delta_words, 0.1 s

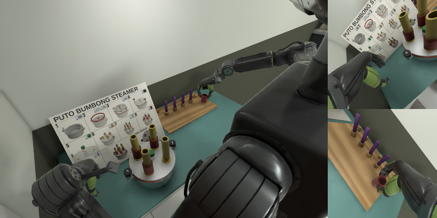R 218 580 848, 0 100 0, -86 0 51, 30, tips 15 24 124, 23 69 125, 6 70 125, -10 42 57, -21 41 52. L -245 497 261, 0 100 0, 35 0 -94, 41, tips 15 -19 124, 23 -75 125, 6 -75 125, -10 -40 66, -22 -39 60. Base. Camera 1470, -4 62 78, 100 6 0

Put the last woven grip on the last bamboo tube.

R up 24 near 2 tipaway 0 close 14t500509498i499496499m500495499r500500500l500501499 L right 0 open 1t500500500i500501500m500500500r500500500l500501500 B500500500
